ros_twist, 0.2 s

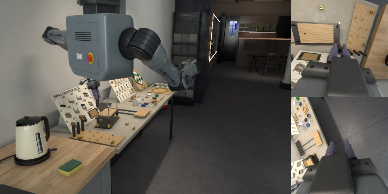R 706 45 322, 45 37 -81, 18 -93 -33, 33. L 285 502 228, 9 -33 -94, -89 -45 7, 17. Base. Camera -615 -930 690, 67 69 -26, 72 -69 2

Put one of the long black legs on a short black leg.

right_twist: {linear: {x: 0.000, y: 0.000, z: 0.000}, angular: {x: 0.00, y: 0.00, z: 0.00}}
right_gripper: {position: 0.033}
left_twist: {linear: {x: -0.021, y: -0.004, z: -0.042}, angular: {x: 0.07, y: -0.23, z: 0.00}}
left_gripper: {position: 0.000}
cmd_vel: {linear: {x: 0.000, y: 0.000}, angular: {z: 0.00}}
